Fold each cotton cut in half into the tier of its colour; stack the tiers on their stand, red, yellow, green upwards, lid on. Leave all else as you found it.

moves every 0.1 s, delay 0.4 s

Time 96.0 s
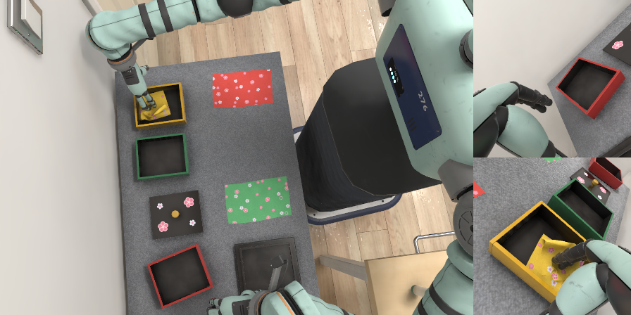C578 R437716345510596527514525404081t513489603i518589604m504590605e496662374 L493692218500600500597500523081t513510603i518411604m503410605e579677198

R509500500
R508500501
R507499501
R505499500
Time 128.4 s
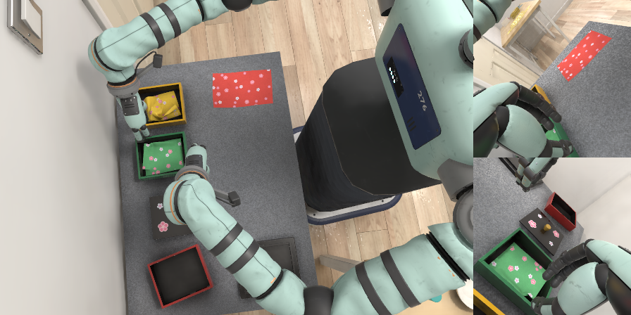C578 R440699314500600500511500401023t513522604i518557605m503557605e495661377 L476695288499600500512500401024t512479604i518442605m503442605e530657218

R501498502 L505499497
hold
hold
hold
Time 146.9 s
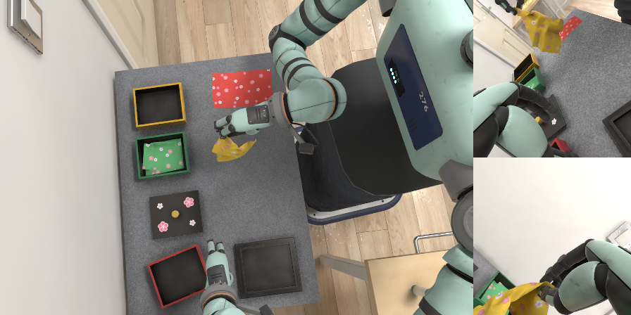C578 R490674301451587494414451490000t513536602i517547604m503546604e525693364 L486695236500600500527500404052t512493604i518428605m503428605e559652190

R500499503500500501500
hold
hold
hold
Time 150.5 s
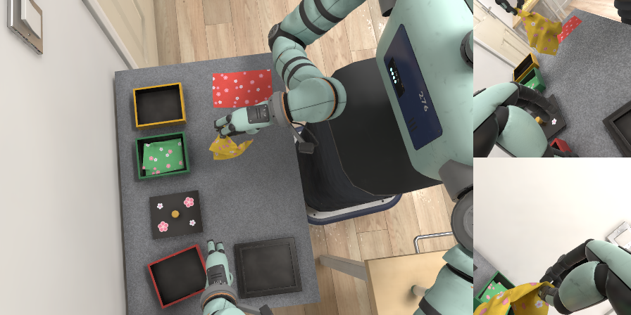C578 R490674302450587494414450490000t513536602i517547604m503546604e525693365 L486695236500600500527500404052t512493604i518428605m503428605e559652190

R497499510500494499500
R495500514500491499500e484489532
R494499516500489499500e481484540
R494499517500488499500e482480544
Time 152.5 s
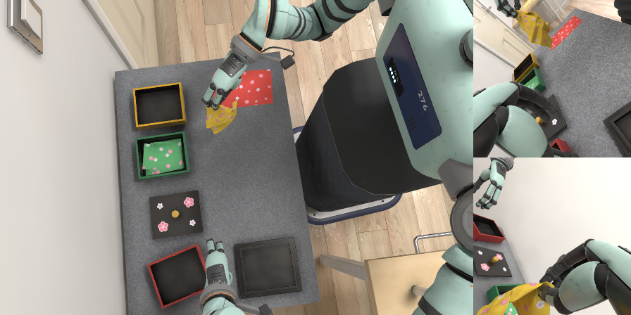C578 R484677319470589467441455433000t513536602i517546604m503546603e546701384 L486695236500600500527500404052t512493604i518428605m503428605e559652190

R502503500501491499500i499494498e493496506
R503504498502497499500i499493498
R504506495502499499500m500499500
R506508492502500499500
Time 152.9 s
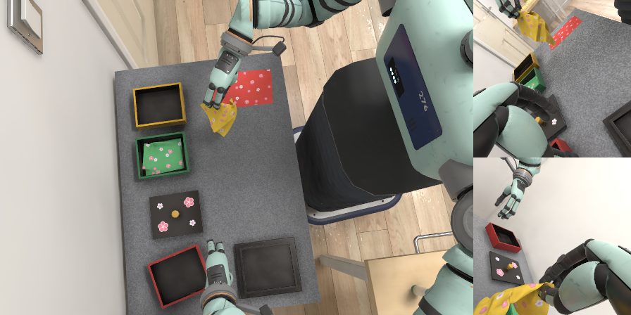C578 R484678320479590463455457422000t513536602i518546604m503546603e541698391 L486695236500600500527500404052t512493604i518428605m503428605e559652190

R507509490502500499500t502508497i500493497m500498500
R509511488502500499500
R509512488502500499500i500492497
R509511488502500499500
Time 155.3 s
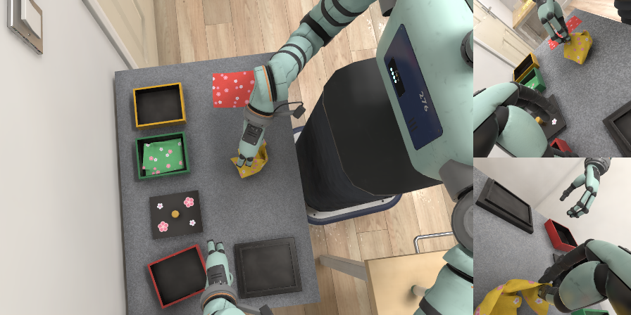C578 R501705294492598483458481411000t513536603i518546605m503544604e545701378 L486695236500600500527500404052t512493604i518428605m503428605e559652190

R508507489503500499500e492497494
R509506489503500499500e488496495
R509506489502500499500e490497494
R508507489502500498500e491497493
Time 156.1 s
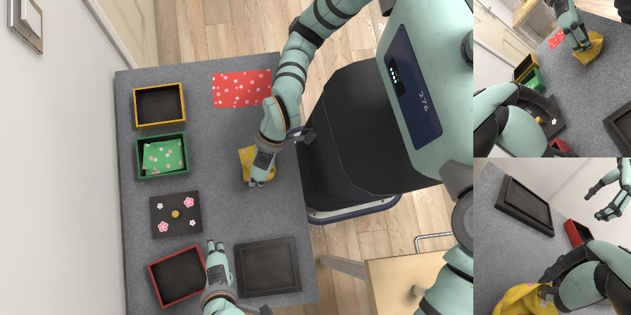C578 R508713284496600492457491410000t513536603i518546605m503544604e538700373 L486695236500600500527500404052t512493604i518428605m503428605e559652190

R508505490502500498500e487494492
R508504491502500499500e491495491
R506503494e494496493
R503502497
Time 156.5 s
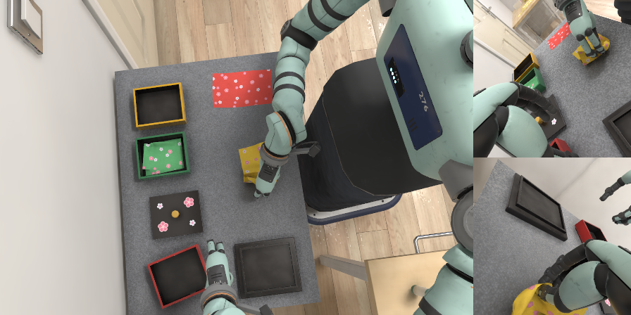C578 R512717279498600497457496410000t513536603i518546605m503544604e532697370 L486695236500600500527500404052t512493604i518428605m503428605e559652190

R501500498500500499500
hold
hold
hold
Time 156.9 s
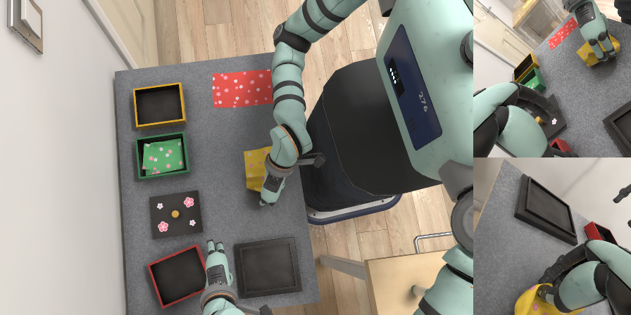C578 R515720274500600500457500410000t513536603i518546605m503544604e528695367 L486695236500600500527500404052t512493604i518428605m503428605e559652190

hold
R501498501500498501500
R501498501500496501500
R501497501500493500500
R501497501500490500500
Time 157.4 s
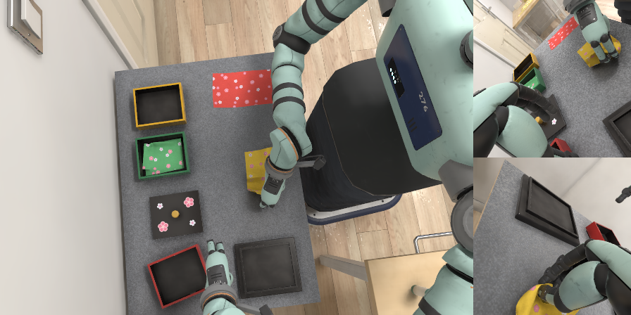C578 R515720274501600500457500410000t513536603i518546605m503544604e528695366 L486695236500600500527500404052t512493604i518428605m503428605e559652190

R500497500500487500500
R500497499500485500500
R501497499500485500500
R501497500500485500500
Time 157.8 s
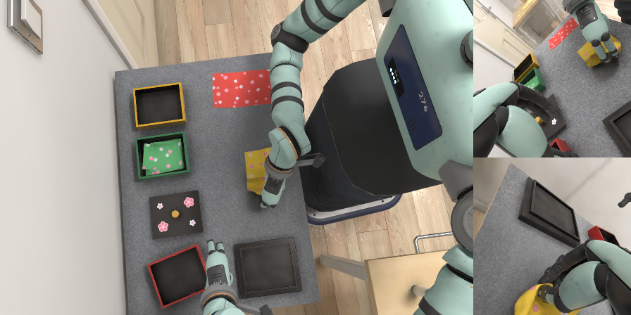C578 R515719274500600500463500407000t513536603i518546605m503544604e526694367 L486695236500600500527500404052t512493604i518428605m503428605e559652190

R501497500499485500500t501508497
R501497500499485500500
R501497500500485499500
R500497500500484500500
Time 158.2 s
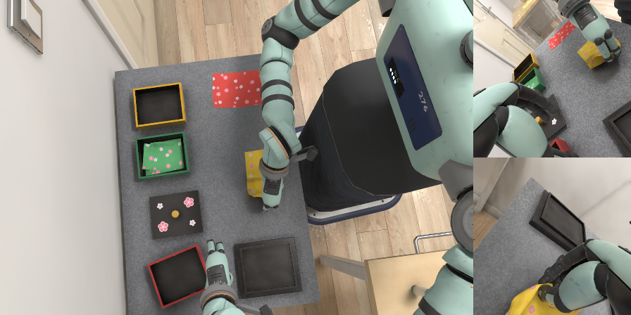C578 R515719273500600500484500401000t513536603i518546605m503544604e520690368 L486695236500600500527500404052t512493604i518428605m503428605e559652190

R500498500500484500500
R501498500500485500500
R501497499500485500500
R501498499500485500500
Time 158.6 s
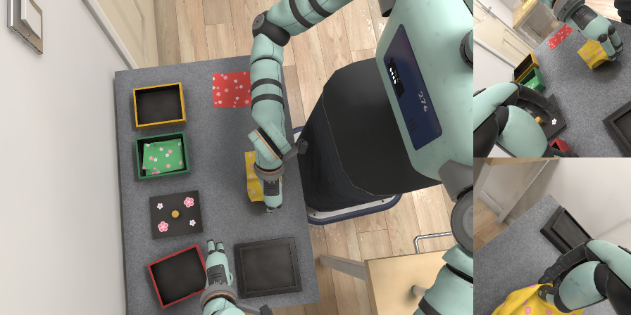C578 R515718273500600500507500400000t513537603i518546605m503544604e515686368 L486695236500600500527500404052t512493604i518428605m503428605e559652190

R501498499500485500500
R501498499500485500500
R501498500500485500500
R501498500500485500500
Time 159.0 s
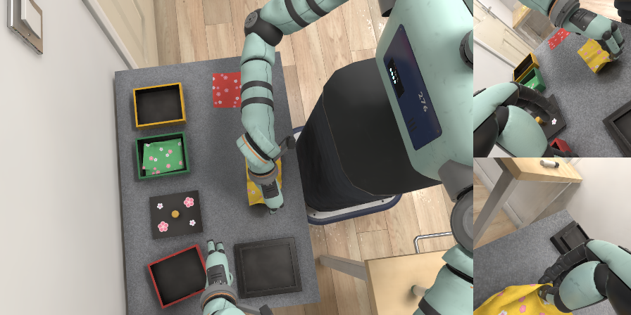C578 R515718272500600500531500405000t512537603i518545605m503544604e510682366 L486695236500600500527500404052t512493604i518428605m503428605e559652190

R501499499500485500500
R501499499500485500500
R501498499500485500500
R501498499500485500500
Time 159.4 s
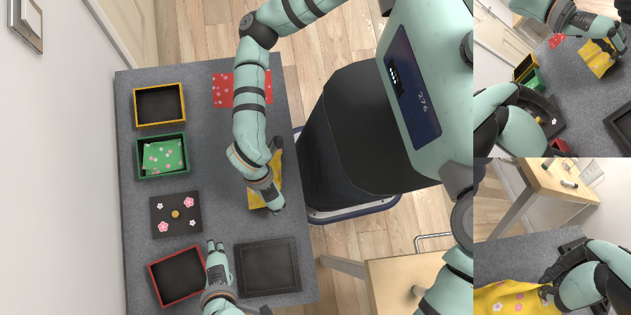C578 R515717271500600500552500415000t512537603i518545605m503545604e507678362 L486695236500600500527500404052t512493604i518428605m503428605e559652190

R501499499500485500500
R501499499500485500500
R501499499500485500500
R501499499500485500500
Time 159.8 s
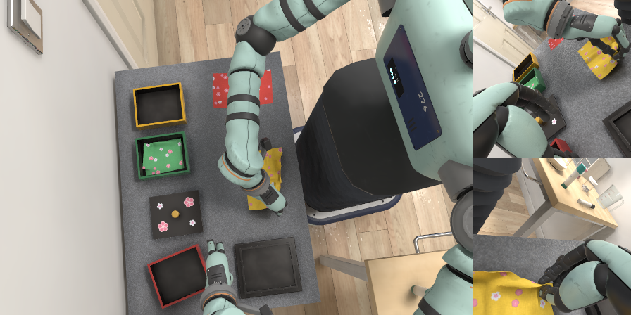C578 R515717270500600500571500430000t512537603i518545605m503545604e506675357 L486695236500600500527500404052t512493604i518428605m503428605e559652190

R501499499500485500500
R501499499500485500500
R501500499500485501500
R501500499500485501500
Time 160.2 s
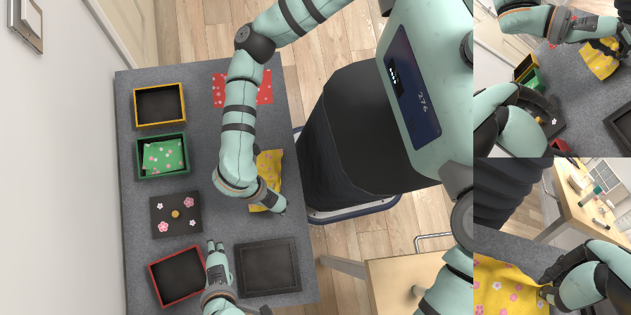C578 R515718269500600500586500448000t512537602i518545605m503545604e505673351 L486695236500600500527500404052t512493604i518428605m503428605e559652190

R501500499500485500500
R501499499500485500500
R501499499500486500500
R500500499500488501500
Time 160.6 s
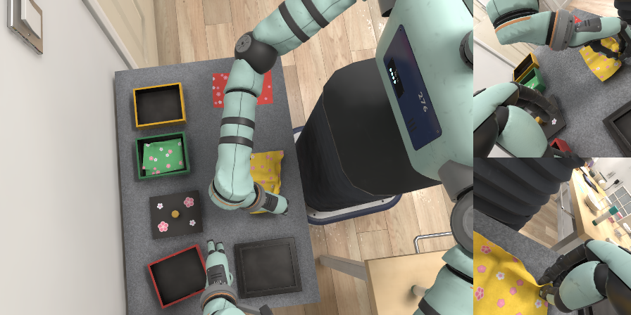C578 R515718268500600500595500470000t512537602i518545605m503545604e505670344 L486695236500600500527500404052t512493604i518428605m503428605e559652190

R501500500500492501500
R501499501500496500500
R501498501500498500500
hold
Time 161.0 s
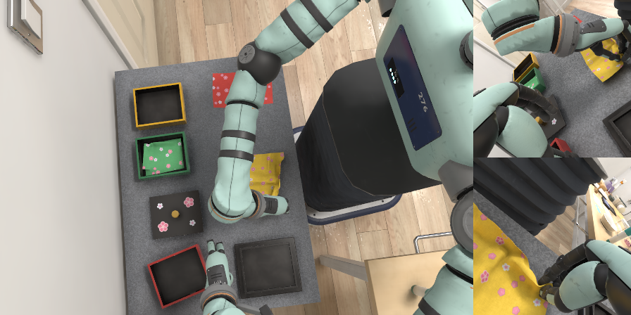C578 R516719267501600500600499495000t512537602i518545605m503545604e508666335 L486695236500600500527500404052t512493604i518428605m503428605e559652190

hold
hold
R500500501
R500502501
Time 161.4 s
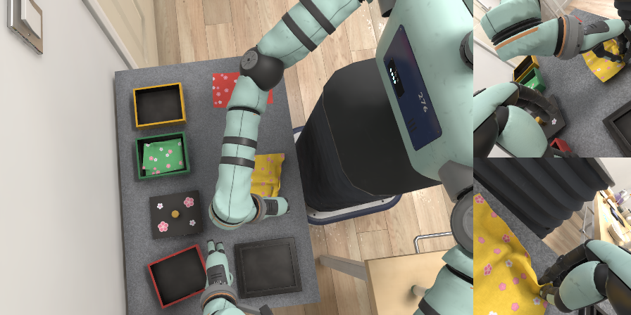C578 R516719267501600500600499501000t512537602i518545605m503545604e508666334 L486695236500600500527500404052t512493604i518428605m503428605e559652190

R501504501
R502504502e500498498
R502503502e499496498
Rt502503499i499496498m500501500
Rt501495501i499503500m500505501
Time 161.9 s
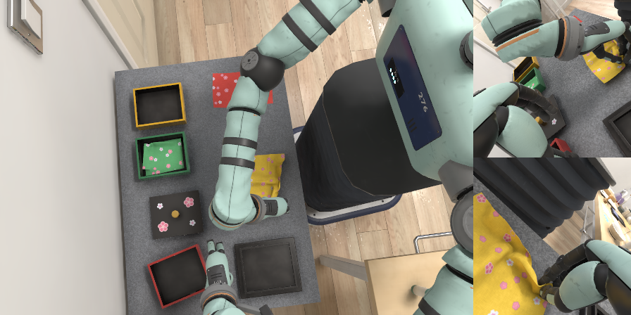C578 R515720267500600500600500501000t512537602i518545605m503545604e508666333 L486695236500600500527500404052t512493604i518428605m503428605e559652190

Rt501489502i499507501m500507502
Rt501488502i500508501m500507501
hold
Rt500497500i500502500m500502500
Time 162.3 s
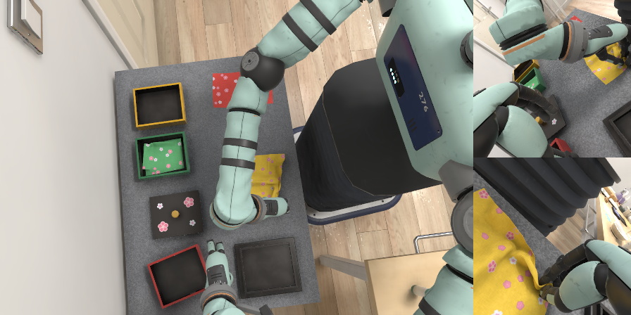C578 R516722267500600500600500501000t512537602i518545605m503545604e508665333 L486695236500600500527500404052t512493604i518428605m503428605e559652190

hold
Rt500497500i500503500m500503500
hold
hold
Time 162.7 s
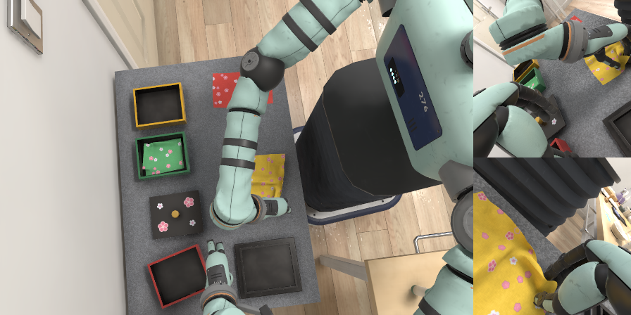C578 R516722267500600500600500501013t512526604i518552605m503552605e508665333 L486695236500600500527500404052t512493604i518428605m503428605e559652190

hold
Rt500496500i500503500m500504500
Rt500496500i500504500
hold
hold
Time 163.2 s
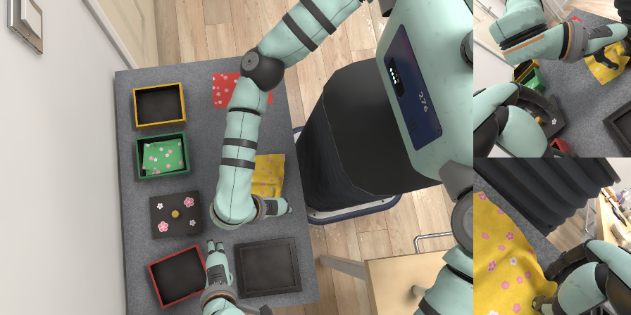C578 R516722267500600500600500501020t512523604i518556605m503556605e508665333 L486695236500600500527500404052t512493604i518428605m503428605e559652190

Rt500496500i500503500m500503500
hold
hold
hold
hold
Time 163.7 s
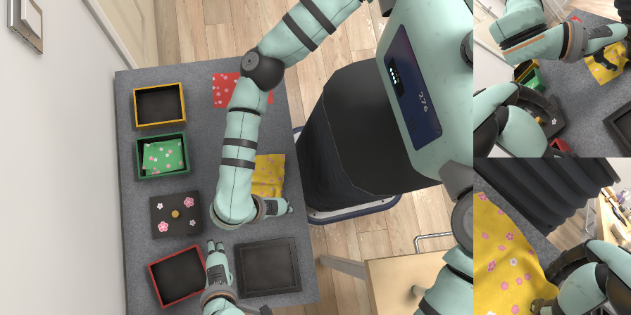C578 R516722267500600500600500501027t512520604i518560605m503559605e508665333 L486695236500600500527500404052t512493604i518428605m503428605e559652190

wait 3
R501497501
R501494501
R501490501
R501487501
R500485501
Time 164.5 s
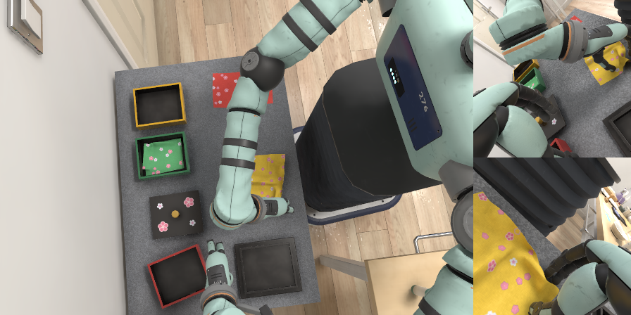C578 R516722267500600500600500501033t512516604i518562605m503562605e508665333 L486695236500600500527500404052t512493604i518428605m503428605e559652190

R500485501500501500500i500501500m500501500
R500487502500505500500
R499488503500510500500t501499500
R498489504500514500500
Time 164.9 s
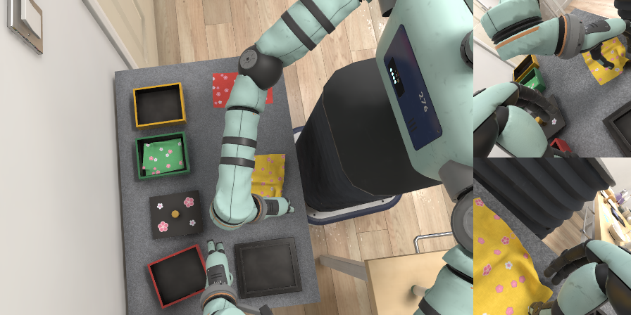C578 R516718267500600500600500501033t512516604i518562606m503562605e507664334 L486695236500600500527500404052t512493604i518428605m503428605e559652190

R497490506500515500500t500499500i500501500m500501500
R495491508500515499500t500499500
R493491510499515500500t500498500i500502500m500502500
R492492511499515500500i500501500
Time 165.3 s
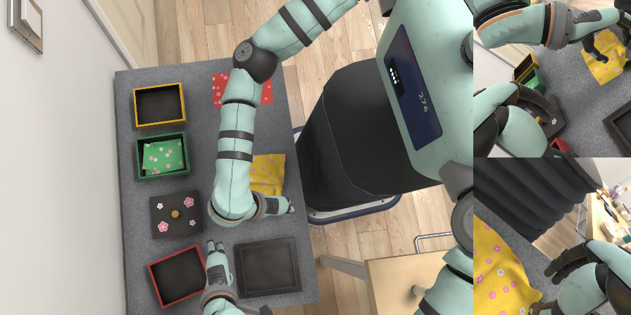C578 R515713267500600500600500493034t512516604i518563606m503563605e504662337 L486695236500600500527500404052t512493604i518428605m503428605e559652190

R491494513500516500500i500501500
R489494514500516500500
R488494514500515500500t500499500i500501500m500501500
R489496514500513500500
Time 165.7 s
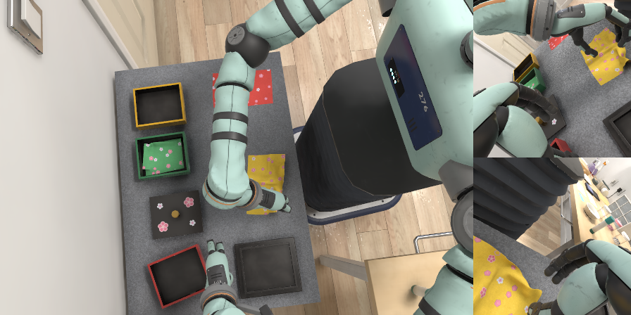C578 R513709270500600499595500470036t513515604i518564606m503564605e500663346 L486695236500600500527500404052t512493604i518428605m503428605e559652190

R491498513500511499500
R493498509500508499500
R495498506500505500500
R498499504
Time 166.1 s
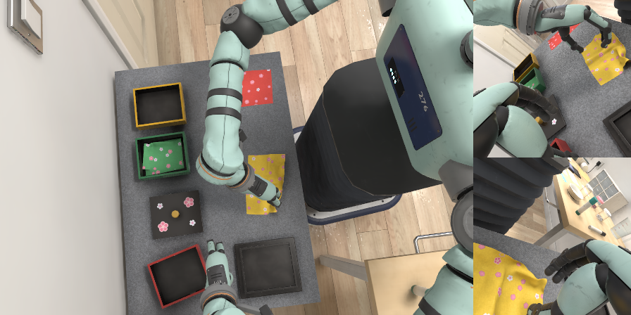C578 R508707276499600499585500448039t513514604i518565606m503565605e498664358 L486695236500600500527500404052t512493604i518428605m503428605e559652190

hold
hold
R499498503500501500500
R496498507500502500500
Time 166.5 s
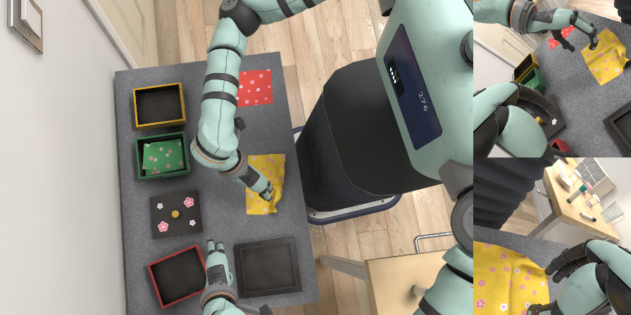C578 R504707280500600500577500437040t513513604i518565606m503566605e497665364 L486695236500600500527500404052t512493604i518428605m503428605e559652190

R491498512500503500500
R486497517500505500500m500499500
R483496521500507500500
R481496523500507500500t500501500i500499500
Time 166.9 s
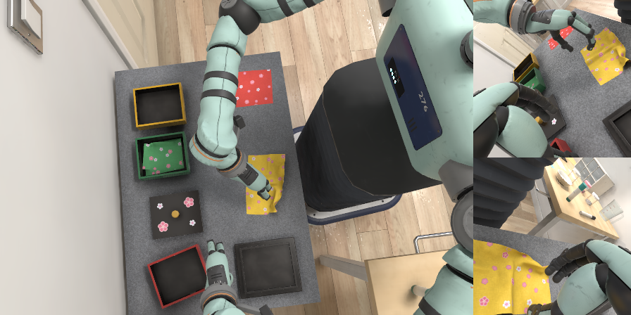C578 R503706281500600500577500436040t513513604i518565606m503566605e497665365 L486695236500600500527500404052t512493604i518428605m503428605e559652190

R481496524500507500500
R482496523500508500500t500500501
R482496522500508500500t500501500m500499500
R482497522501507500500i500499500m501500500
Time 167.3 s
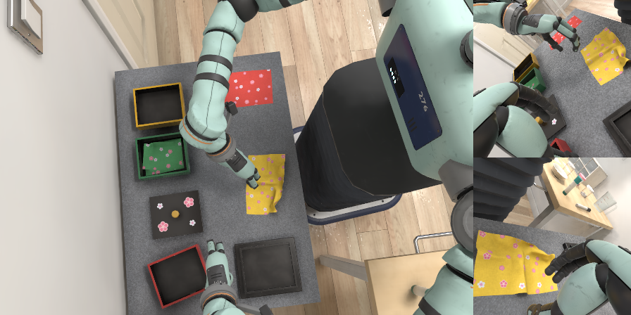C578 R496706288500600500571500429039t513513604i518565606m503565605e497664372 L486695236500600500527500404052t512493604i518428605m503428605e559652190

R482498522501507500500m500499500
R482498522500507500500
R482497521500507500500t500501500m500499500
R483497520500508500500t500500501i500499500
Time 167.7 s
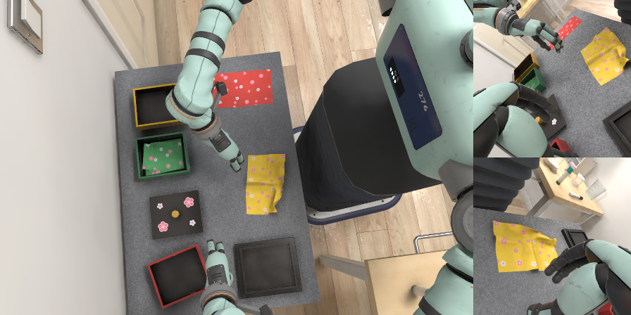C578 R488705298500600500562500422038t513514605i518564606m503565605e497662382 L486695236500600500527500404052t512493604i518428605m503428605e559652190

R483497520500508500500t500504500i500496500m500499500
R483498520500507501500t500501500i500499500m500499500
R483499519500507501500
R483499518500508500500i500501500m500499500
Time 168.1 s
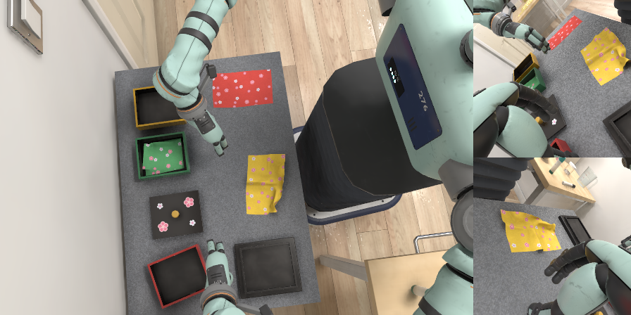C578 R480704308500600500553500415036t513515604i518564606m503564605e498661390 L486695236500600500527500404052t512493604i518428605m503428605e559652190

R484499519501508500500
R484499519501507500500i500499500
R484498519500507500500t500501500m500499500
R484498519500508500500m500501500
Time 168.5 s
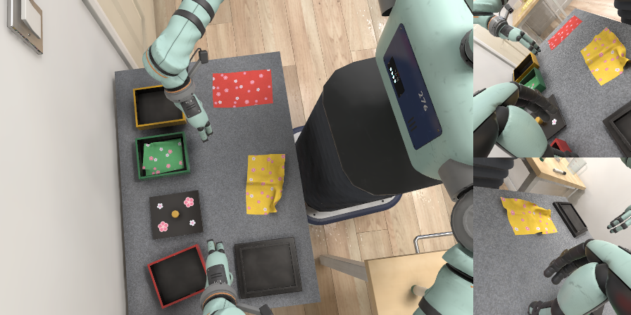C578 R472704316500600500542500409034t513516605i518562606m503563605e500659396 L486695236500600500527500404052t512493604i518428605m503428605e559652190

R484499519500508500500t500505500i500497500m500499500
R484500517500508500500t500501500i500499500
R483503517500510501500
R482507516500512501500i500501500
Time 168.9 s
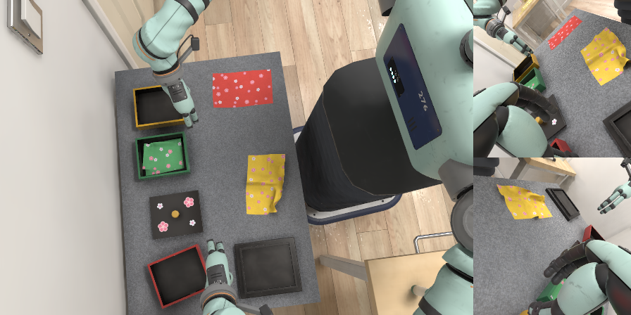C578 R464704325500600500531500405033t513516604i518562606m503562605e501658401 L486695236500600500527500404052t512493604i518428605m503428605e559652190

R486512511500512500500
R491517507500510500500
R496519503
R500519501501502501500
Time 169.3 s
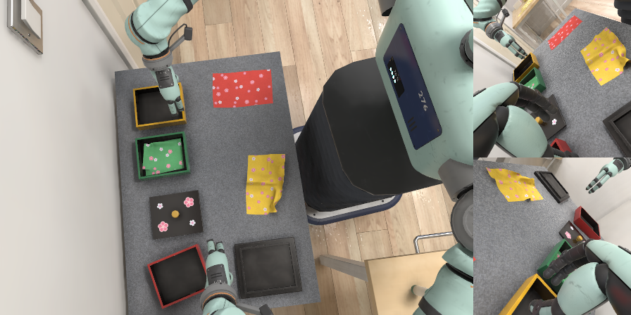C578 R456705333500600500517500401030t513518605i518560606m503561605e502657404 L486695236500600500527500404052t512493604i518428605m503428605e559652190

R501514500
R501508500
R501503500
hold
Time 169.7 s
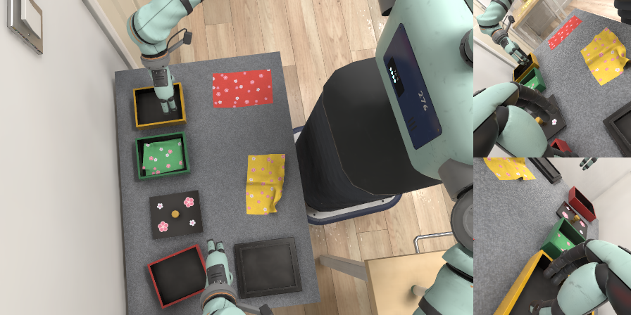C578 R452714335501600500506500400031t513518604i518561606m503561605e504660404 L486695236500600500527500404052t512493604i518428605m503428605e559652190

hold
hold
hold
hold
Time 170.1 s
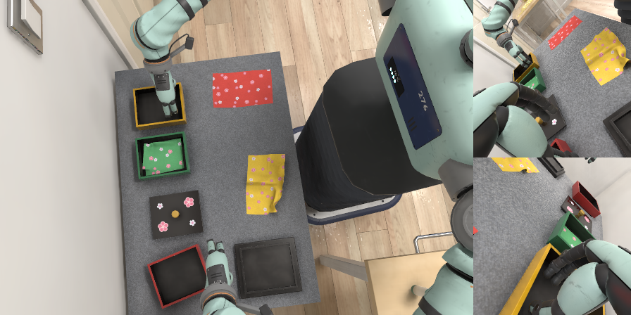C578 R452717335500600501505501400031t513518604i518561606m503561605e505663403 L486695236500600500527500404052t512493604i518428605m503428605e559652190

R501498500
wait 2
R501498500
R502498500
R504498500
R505498501
R506498501
R507498500499500500500
R507499500
R507499501
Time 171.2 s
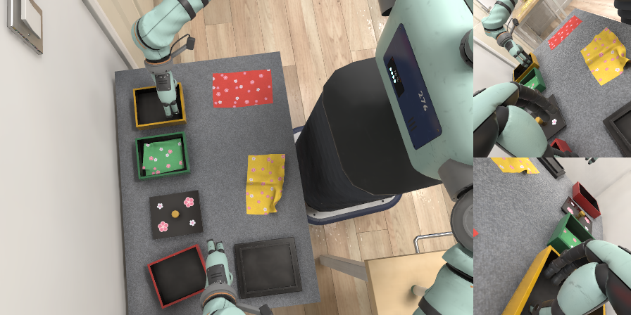C578 R453717335500600501505501400031t513518604i518561606m503561605e505663403 L486695236500600500527500404052t512493604i518428605m503428605e559652190

R507498501
R506498501
R506499501
R506499501
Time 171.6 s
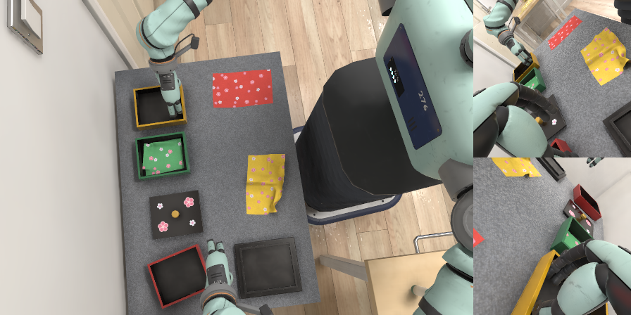C578 R456717335500600500505500400031t513518604i518561606m503561605e506663405 L486695236500600500527500404052t512493604i518428605m503428605e559652190

R507498501
R507498501
R507499500
R507499500
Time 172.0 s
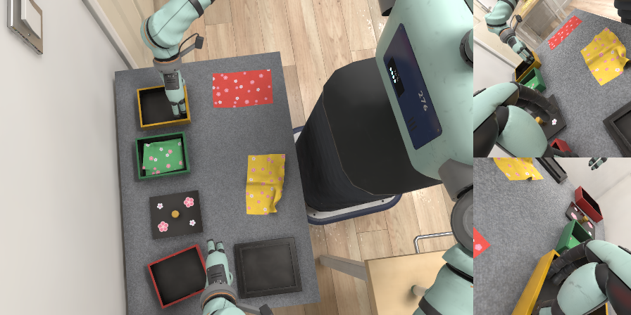C578 R458717335500600500505500400031t513518604i518561606m503561605e507663407 L486695236500600500527500404052t512493604i518428605m503428605e559652190

R506499501
R506498501
R507498500
R507499500
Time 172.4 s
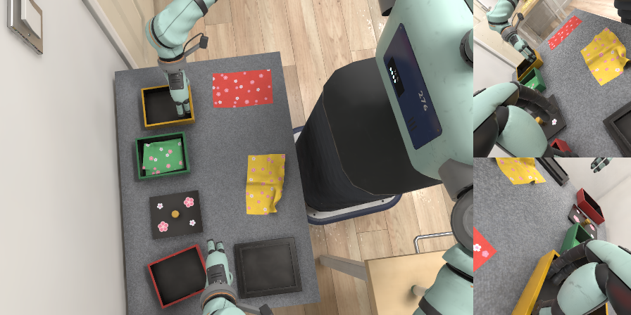C578 R461717335500600500505500400031t513518604i518561606m503561605e509663409 L486695236500600500527500404052t512493604i518428605m503428605e559652190

R507499501
R506499501
R506499501
R507499501
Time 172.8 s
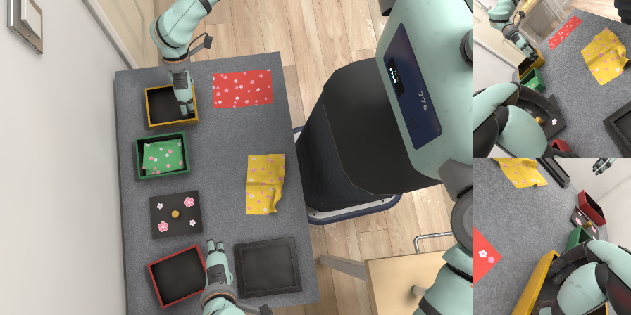C578 R463717335500600500505500400031t513518604i518561606m503561605e510663410 L486695236500600500527500404052t512493604i518428605m503428605e559652190

R507498500
R506498500500499500500
R506499500
R506499500
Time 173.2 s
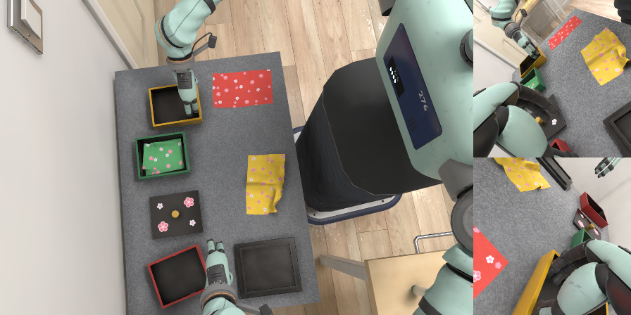C578 R466717336500600500505500400031t513518604i518561606m503561605e511663412 L486695236500600500527500404052t512493604i518428605m503428605e559652190

R506498501
R506498501
R506498501
R505498501
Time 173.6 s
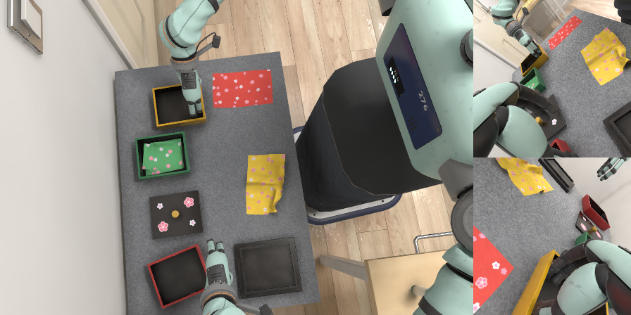C578 R468717336500600500506500400031t513518604i518561606m503561605e512663413 L486695236500600500527500404052t512493604i518428605m503428605e559652190

R504499501
R503499500
hold
hold
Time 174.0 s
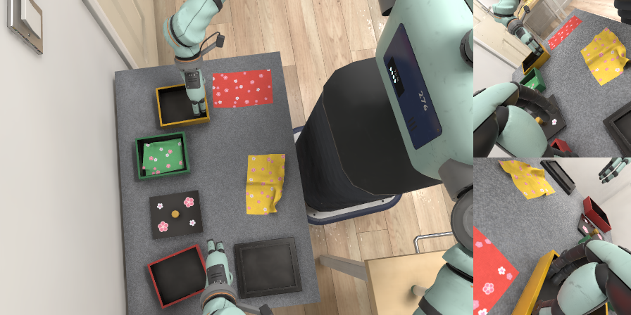C578 R470717336500600500506500400031t513518604i518561606m503561605e513663414 L486695236500600500527500404052t512493604i518428605m503428605e559652190

R500496501 L503498503
R499492501t500499500i500501500m500501500 L506498505i500501500m500501500
R499486501 L511499508500501500500
R499481501499501500500 L515499512500503500500t500499500
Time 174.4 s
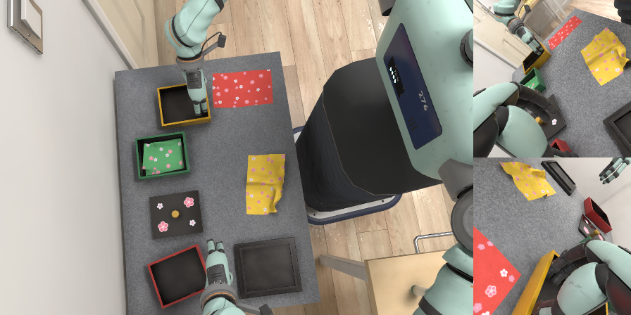C578 R471717336500600500506500400031t513518604i518561606m503561605e513663415 L486695236500600500527500404052t512493604i518428605m503428605e559652190

R498482499t500499500i500501500 L519499515500503500500
R498486498 L521500517501503500500i500501500
R501491495 L521501518501504500500t501495500i500504500m500502500
R503495492500501500500 L519501517500504500500t500498500i500502500
